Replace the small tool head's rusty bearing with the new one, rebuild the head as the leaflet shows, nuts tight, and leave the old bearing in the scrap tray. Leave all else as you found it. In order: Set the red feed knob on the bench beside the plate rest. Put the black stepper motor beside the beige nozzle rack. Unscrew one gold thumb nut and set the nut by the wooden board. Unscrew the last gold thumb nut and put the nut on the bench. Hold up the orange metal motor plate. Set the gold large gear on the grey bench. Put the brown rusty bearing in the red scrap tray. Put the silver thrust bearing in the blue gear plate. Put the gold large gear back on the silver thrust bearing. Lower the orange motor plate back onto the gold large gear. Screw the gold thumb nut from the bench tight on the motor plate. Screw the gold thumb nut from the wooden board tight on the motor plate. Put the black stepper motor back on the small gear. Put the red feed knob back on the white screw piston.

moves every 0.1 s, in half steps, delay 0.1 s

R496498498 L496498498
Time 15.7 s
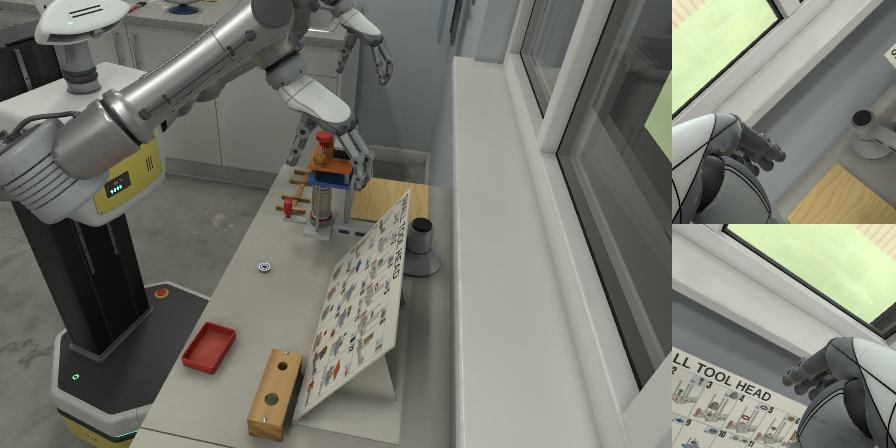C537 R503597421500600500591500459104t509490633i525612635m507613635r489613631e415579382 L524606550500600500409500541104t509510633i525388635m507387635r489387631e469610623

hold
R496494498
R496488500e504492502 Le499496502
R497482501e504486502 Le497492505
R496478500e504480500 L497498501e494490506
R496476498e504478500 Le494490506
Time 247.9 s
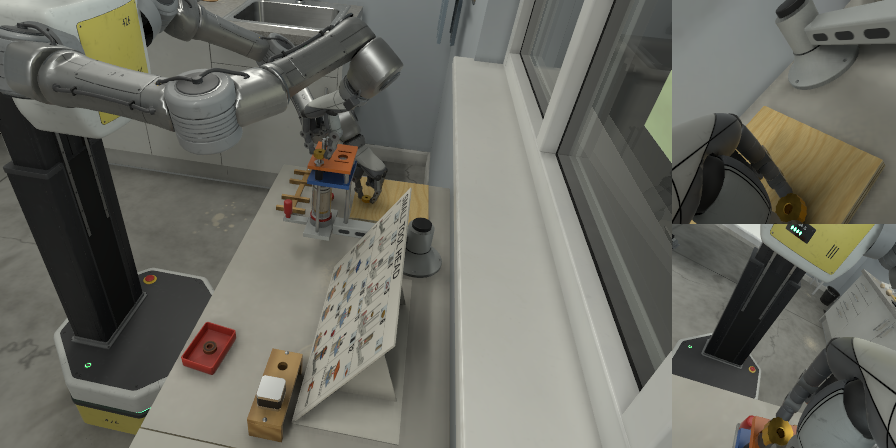C537 R500626485500600500414500551011t515531634i517568635m507548568r489547560e454577425 L536693542500600500415500552012t515470634i517432635m507451568r489453560e463622626

R497506501t499514496 Lt501486496
R496506500t499514496 Lt501485496
R496504498t499514496 Lt501485496
Rt499514496 Lt501486496
Rt498514496 Lt501486496
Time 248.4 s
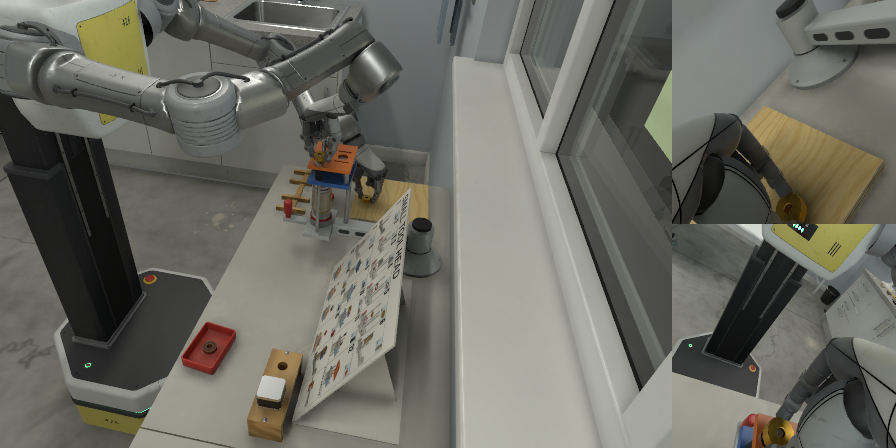C537 R500627485500600500414500551011t515531634i516568635m507548568r489547560e454578424 L536693542500600500415500552012t515470634i517432635m507451568r489453560e463622626

Rt498514496 Lt501486496
Rt498514496 Lt501486496
R498500499t498514496 Lt501486496
R498498499500504500500t498514496 Lt501486496
R498498499500524500500t498513496 Lt501486496
R498500499500548500500t498513496 Lt501486496
R498500499500580500500t498514496e466500437 Lt501485496
R498500499501602498500t498514496 Lt501486496
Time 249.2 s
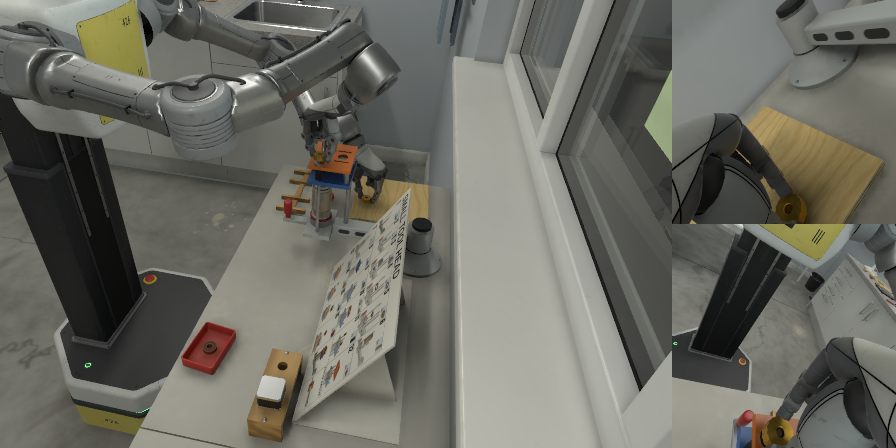C537 R500627485500600499424500565011t515531634i517568635m507548568r489547560e452578421 L536693542500600500415500552012t515470634i517432635m507451568r489453560e463622626

R497498496501614498500t498514496 Lt501486496
R497500496503616499500t498514496e437480414 Lt501486496
R499500497503614499500t498513496 Lt501486496
R497500496502610496500t498513496i502486496 Lt501486496
R497500496502604496500t498513496 Lt501486496
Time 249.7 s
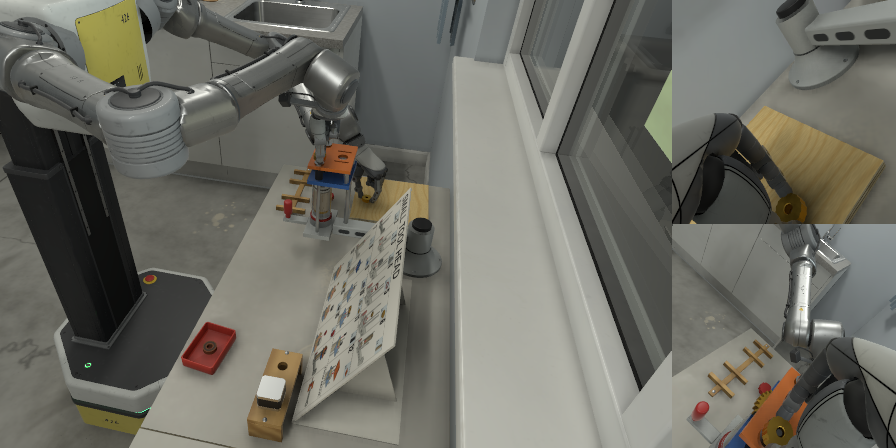C537 R500627485499600498511502599011t515531634i517569635m507548568r489547560e438573400 L536693542500600500415500552012t515470634i517432635m507451568r489453560e463621625

R496500498502600496500t498513497e474514477 Lt501486496
R496500498501602498500t498512497e490544488 Lt501486496
R496500498501608498500t498513497 Lt501486496
R496500498499614497500t498512497 Lt501486496
R496500498499618497500t498512497 Lt501486496
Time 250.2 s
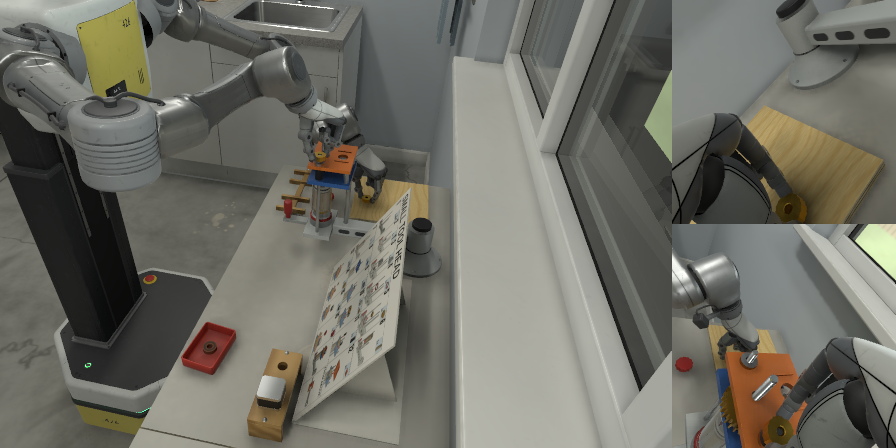C537 R500627485498600500586501551011t516532634i517569635m507548568r489547560e433576395 L536693542500600500415500552012t515470634i517432635m507451568r489453560e463623626

R496500500498618499500t498512497e565510573 Lt501486496
R496500498498618499500t498512497e570490585 Lt501486496
R496500500496618500500t498512497e569454596 Lt501486496
R496500500495618502500t498512496e564414606 Lt501486496
R496500500495610502500t498512496e549390608 Lt501486496
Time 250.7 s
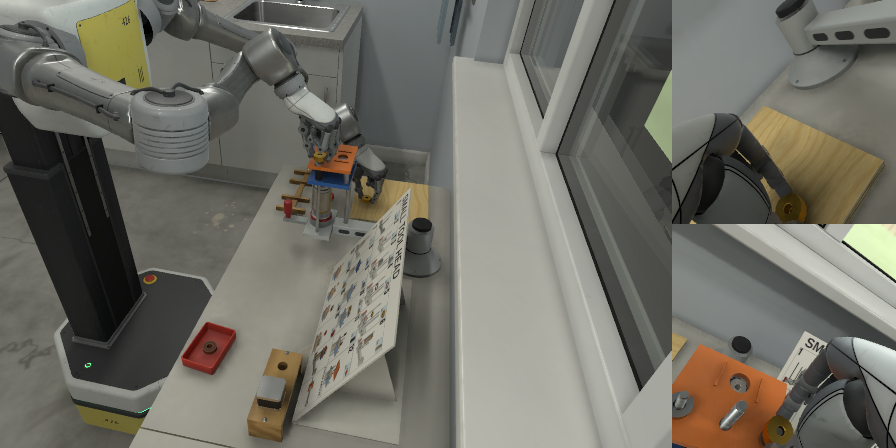C537 R500627485500600503587501451011t516532634i517569636m507548568r489547560e447575412 L536693542500600500415500552012t515470634i517432635m507451568r489453560e463622625

R496498500496596500500t497512497e533398597 Lt501486496
R496498498497570501500t498507498i501492498e519424576 Lt501486496
R496498498497538501500t500501500i500499500e510456546 Lt501486496
Rt500499500i500501500e503474524 Lt501486496
Lt501486496
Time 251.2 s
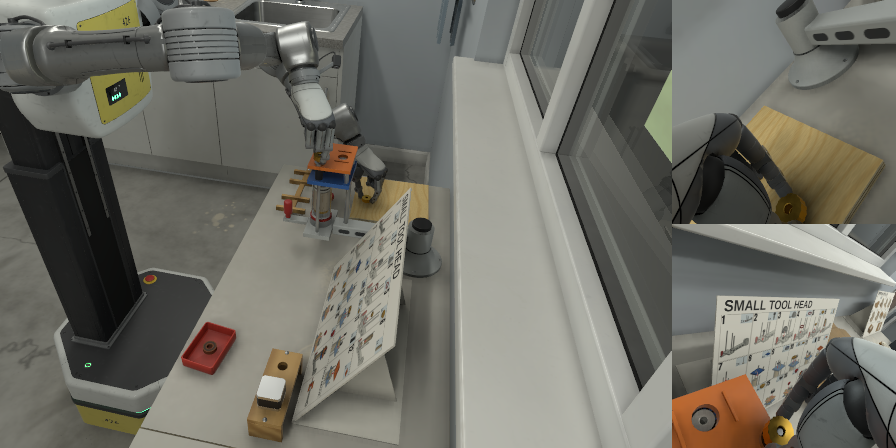C537 R500627485501600501533500406012t515531634i517570636m507548568r489547560e454554432 L536693542500600500415500552012t515470634i517432635m507451568r489453560e463622625

R495498497499488502500t500499500i500501500e497488501 Lt501486496
R496498498499466502500t500499500 Lt501486496
R496498498500438500500t499496500i500503500 Lt501486496
R497498496503410499500t499497500i500503500e469502431 Lt501486496
R497498496503392499500 Lt501486496
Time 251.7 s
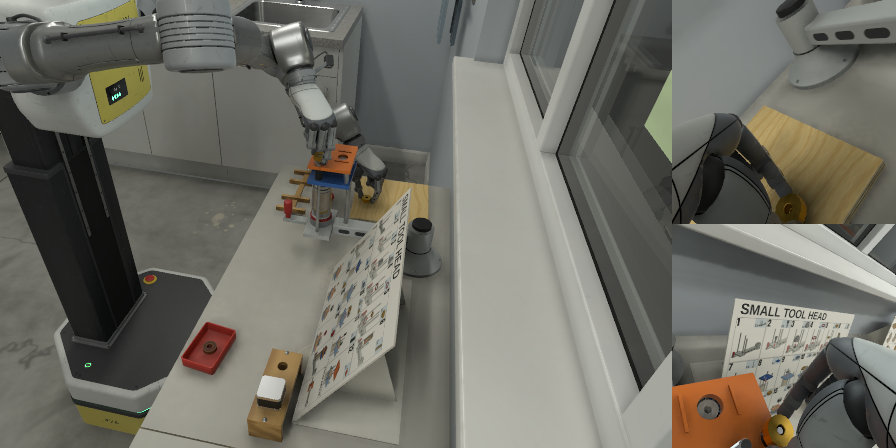C537 R500628485500600500553500415016t515529634i516573636m507548568r489547560e452551429 L536693542500600500415500552012t515470634i517432635m507451568r489453560e463622625

R497498496501384498500m500499504r500498503 Lt501486496
R496498498501384498500m500499506r500497507 Lt501486496
R496498498503384499500m500500506r500497507 Lt501486496
R497498496504384500500t500499500m500500507r500499506 Lt501486496
R497498496504382502500m500500506r500500504e449488448 Lt501486496
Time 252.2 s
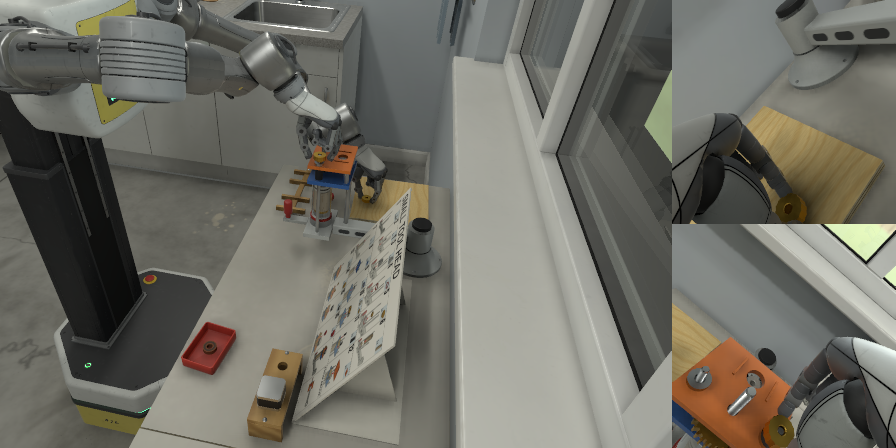C537 R500628485499600499600501500018t515527634i517575636m507547573r489544567e439553406 L536693542500600500415500552012t515470634i517432635m507451568r489453560e463622625

R499498497503390499500m500499504r500500503 Lt501486496
R500494500505410498500m499500502 Lt501486496
R500494500504426500500 Lt501486496
R501494498503432499500e510490515 Lt501486496
R502496501501428498500e522558498 Lt501486496
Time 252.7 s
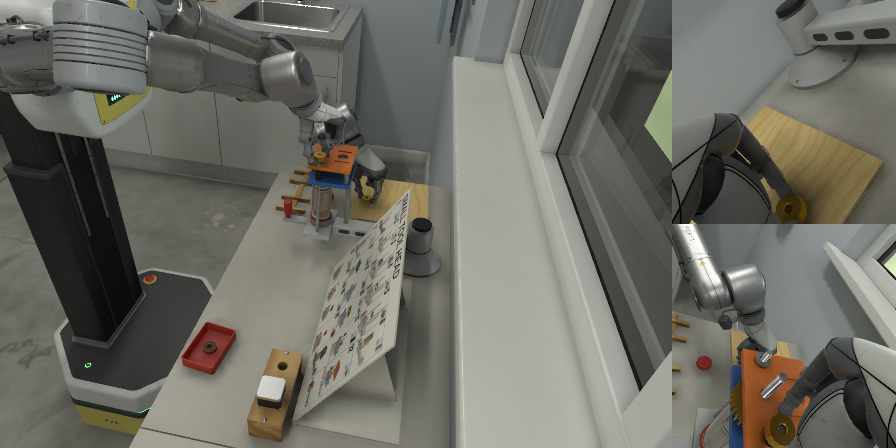C537 R499628485499600499563501578019t515526634i517575636m507547580r489543571e432546401 L536693542500600500415500552012t515470634i517432635m507451568r489453560e463622626

R497498501502420501500e532604495 Lt501486496
R496500498501412503500 Lt501486496
R496498500501400503500 Lt501486496
R495496504501390503500 Lt501486496
R495496504500384504500e570548589 Lt501486496
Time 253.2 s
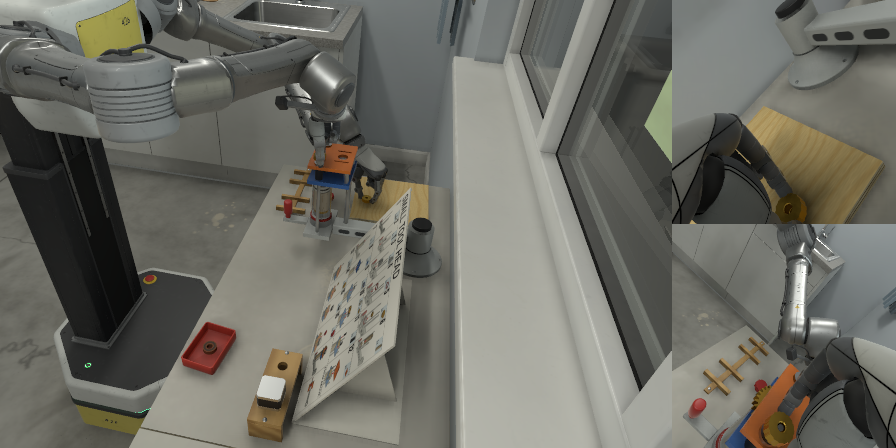C537 R500628484501600499494501600019t515526634i517575636m506547580r489543571e439563403 L536693541500600500415500552012t515470634i517432635m507451568r489453560e463622625

R496498503498388504500 Lt501486496
R497498501499402502500e559508597 Lt501486496
R497498501497424501500 Lt501486496
R496496500497456501500 Lt501486496
Lt501486496
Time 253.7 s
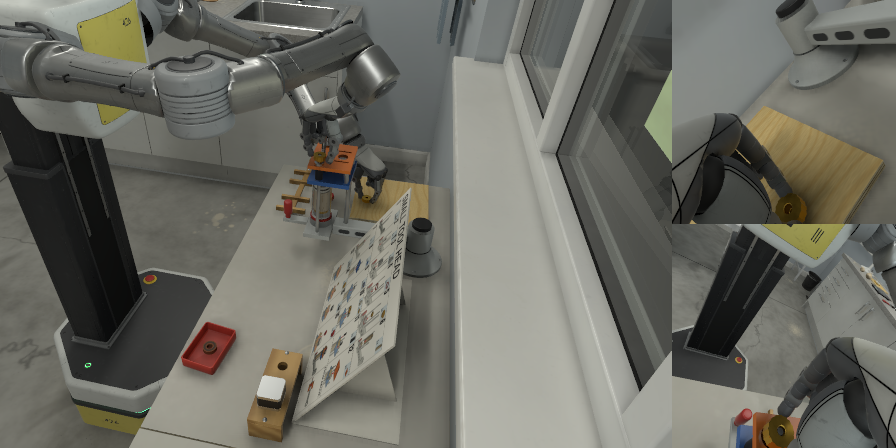C537 R500628485501600501418500557019t515526634i517575636m506547580r489543571e453570423 L536693542500600500415500552012t515470634i517432635m507451568r489453560e463622626

R497498496 Lt501486496
Rt500501500i499496499 Lt501486496
Rt501504501i500493500 Lt501486496
Ri500494500 Lt501486496
Rt500504500i500495500 Lt501486496
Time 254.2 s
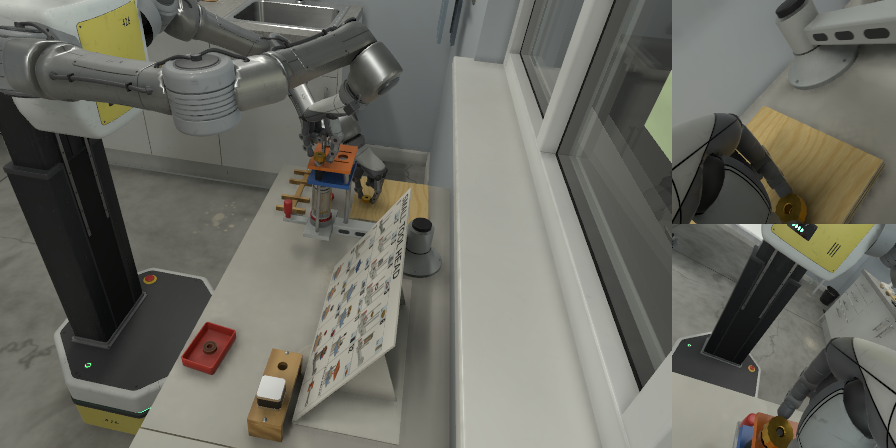C537 R500627485500600500414500551016t515527634i516572636m506547580r489543571e454570425 L536693542500600500415500552012t515470634i517432635m507451568r489453560e463622626

Rt501505500i500498500 Lt501486496
Rt500504499i500494499 Lt501486496
Rt501509498i502489497m500500498r500500498 Lt501486496
Rt501514496i502484495m500500496r500500497 Lt501486496
Rt501514496i502484495r500500497 Lt501486496
Rt501515496i502484495m500500497r500500497 Lt501486496
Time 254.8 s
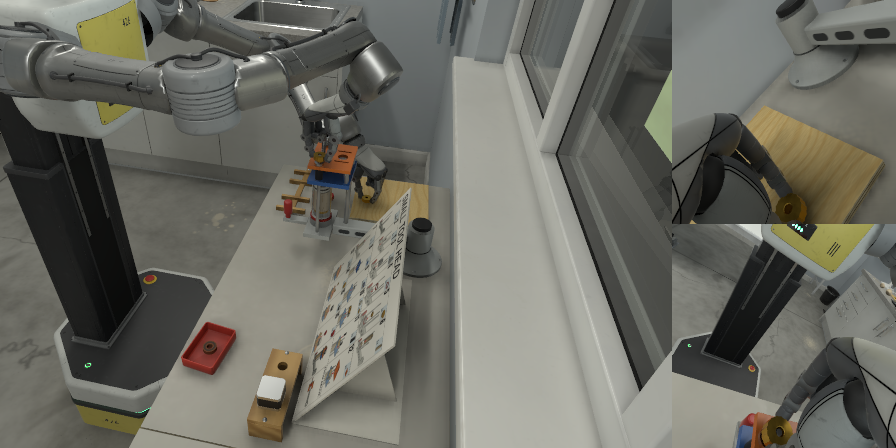C537 R500627485500600500414500551011t515531634i517569636m506547578r489543569e454570425 L536693542500600500415500552012t515470634i517432635m507451568r489453560e463622626

Rt501515496m500500497r500500497 Lt501486496
Rt501515496m500500497r500500497 Lt501486496
Rt501515496m500500497r500501497 Lt501486496
R496498498500508500500t501515496m500500497r500501497 Lt501486496
R496498498500528500500t501515496m500500497r500501497e494492486 Lt501486496
